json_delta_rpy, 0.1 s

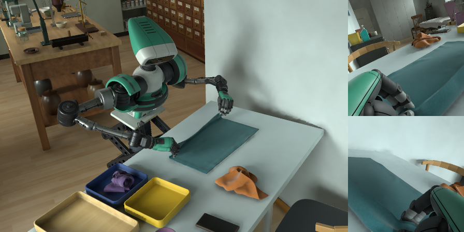R 391 -205 48, 9 53 -84, 82 45 37, 0, tips 14 42 124, 20 55 125, 5 54 124, -12 50 122, -28 52 109. L 393 251 49, 9 -53 -84, -81 45 -37, 0, tips 16 -45 122, 20 -57 126, 5 -54 125, -13 -50 122, -28 -52 109. Base. Camera 1370 -1425 1075, -55 69 -47, 80 59 -6

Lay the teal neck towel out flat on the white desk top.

{"right": {"position": {"x": -4.8, "y": -0.3, "z": -2.9}, "rotation": {"roll": -0.2, "pitch": 0.4, "yaw": 0.4}}, "left": {"position": {"x": -4.6, "y": 0.0, "z": -2.5}, "rotation": {"roll": 0.2, "pitch": 0.2, "yaw": -0.3}}}
